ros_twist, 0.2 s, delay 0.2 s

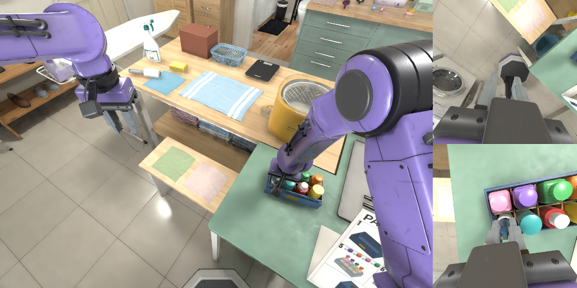R 474 -232 89, 23 -8 -97, -33 -94 0, 18. L 451 220 393, 0 0 -100, 0 -100 0, 31. Base. Head 0 52. Camera 126 0 740, 62 0 -79, 0 -100 0

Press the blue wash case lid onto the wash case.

right_twist: {linear: {x: 0.003, y: 0.000, z: 0.074}, angular: {x: 0.00, y: 0.00, z: 0.00}}
right_gripper: {position: 0.018}
left_twist: {linear: {x: 0.000, y: 0.000, z: 0.000}, angular: {x: 0.00, y: 0.00, z: 0.00}}
left_gripper: {position: 0.031}
cmd_vel: {linear: {x: 0.000, y: 0.000}, angular: {z: 0.00}}
head: {pan: 0.00, tilt: 0.00}
